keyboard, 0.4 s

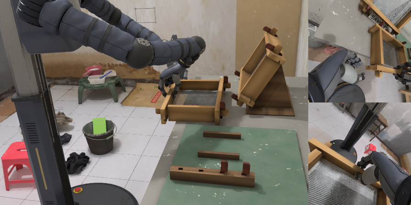R 24 547 1283, 0 100 -2, -98 0 22, 10, tips 14 34 124, 23 60 126, 5 60 125, -10 43 56, -22 42 51. L 57 568 1483, -28 37 -89, -86 -50 6, 24, tips 15 -27 124, 21 -67 125, 4 -66 125, -13 -67 122, -28 -69 109. Camera 1413, -3 41 91, 100 8 0

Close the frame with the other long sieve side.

R> d4 s1 x10 thumb 1 -1 1 middle 1 -1 -1
